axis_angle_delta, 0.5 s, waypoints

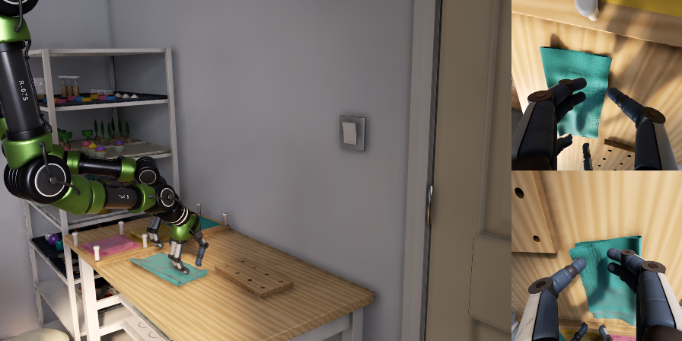R 523 -107 821, 12 5 -99, -99 -5 -12, 30, tips 0 -24 146, 12 23 147, -12 23 147. L 539 77 835, -12 -7 -99, 98 13 -13, 30, tips 0 24 146, 12 -23 147, -12 -23 146. Base. Camera -136 -1302 1383, 59 78 -21, 80 -61 -3

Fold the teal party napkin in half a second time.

right position: -2.1 -0.1 -0.6; rotation: 0.05 -0.93 0.37 1.4; gripper: 3.0; thumb: 0.0 0.0 0.0; index: 0.0 0.0 0.0; middle: 0.0 0.0 0.0
left position: -0.9 0.2 0.8; rotation: 0.09 -0.73 0.68 4.0; gripper: 3.0; thumb: 0.0 0.0 0.0; index: 0.0 0.0 0.0; middle: 0.0 0.0 0.0
base: 0.0 0.0 0.0
